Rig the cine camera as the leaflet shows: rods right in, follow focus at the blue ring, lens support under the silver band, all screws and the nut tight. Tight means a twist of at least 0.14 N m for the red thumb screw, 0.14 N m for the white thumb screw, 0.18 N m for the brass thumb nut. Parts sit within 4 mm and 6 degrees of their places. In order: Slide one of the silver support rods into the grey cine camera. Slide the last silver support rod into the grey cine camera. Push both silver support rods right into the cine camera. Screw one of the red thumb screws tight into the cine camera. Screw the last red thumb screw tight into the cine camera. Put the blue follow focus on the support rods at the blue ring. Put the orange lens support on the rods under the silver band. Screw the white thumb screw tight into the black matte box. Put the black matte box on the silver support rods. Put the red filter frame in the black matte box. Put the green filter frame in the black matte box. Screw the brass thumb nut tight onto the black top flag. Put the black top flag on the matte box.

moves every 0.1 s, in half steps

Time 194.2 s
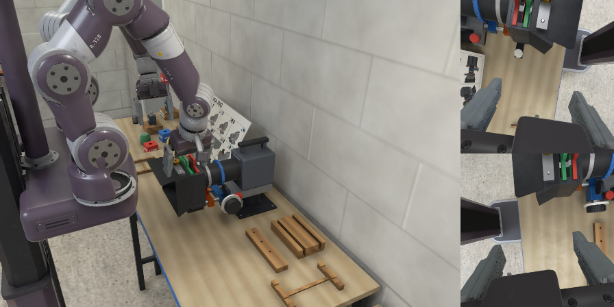C528 R469630469480592533586500552093e446520430 L438633551515593466409500459093e407524535

hold
R500500500500500500500
hold
hold
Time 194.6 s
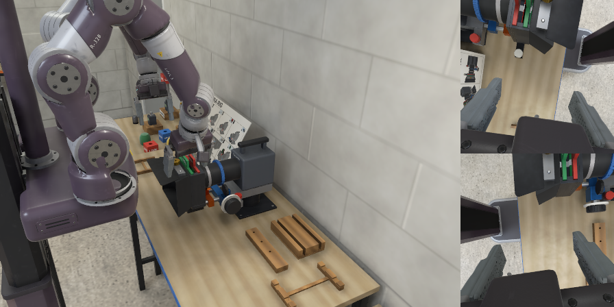C528 R469630469480592532585500552093e446520430 L438633551515593467409500459093e407523535

hold
hold
hold
hold
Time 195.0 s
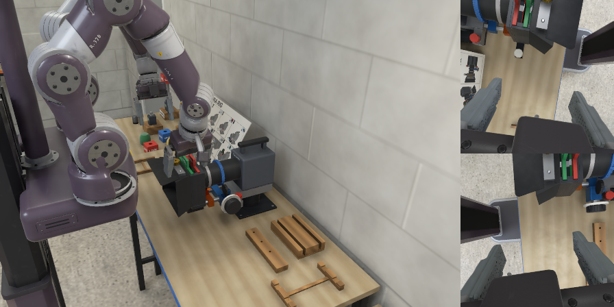C528 R469630469480592532585500552093e446520430 L438633551515593467409500459093e407523535

hold
hold
hold
hold
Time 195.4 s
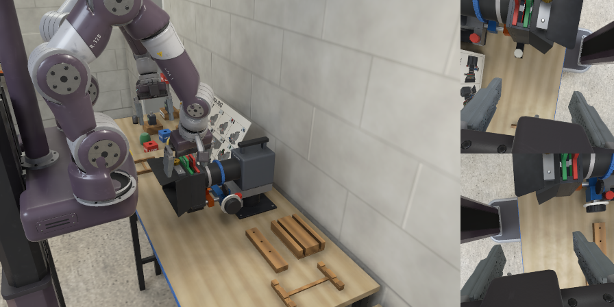C528 R469630469480592532585500552093e446520430 L438633551515593467409500459093e407523535

done
